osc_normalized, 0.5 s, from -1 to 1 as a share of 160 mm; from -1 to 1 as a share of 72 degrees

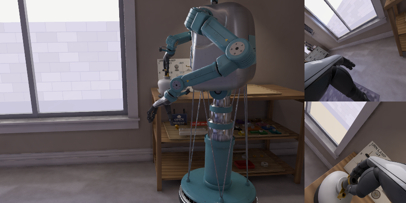R 464 -191 943, 0 1 -100, 68 -74 -1, 21, tips 15 26 124, 25 62 125, 7 62 125. L 179 374 747, 0 0 -100, -100 0 0, 96, tips 15 12 123, 21 -106 124, 4 -106 125. Base. Camera -387 1330 1097, 53 -82 -22, -84 -54 -2

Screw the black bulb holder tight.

[-0.004, 0.003, 0.005, -0.001, -0.005, -0.388, 0.49, -0.001, -0.103, 0.024, 0.012, 0.045, 0.010, 0.000, 0.042, 0.013, 0.000, 0.000, 0.000, 0.000, 0.000, 0.000, -1.00, 0.000, 0.000, 0.000, 0.000, 0.000, 0.000, 0.000, 0.000, 0.000, 0.000, 0.000, 0.000]
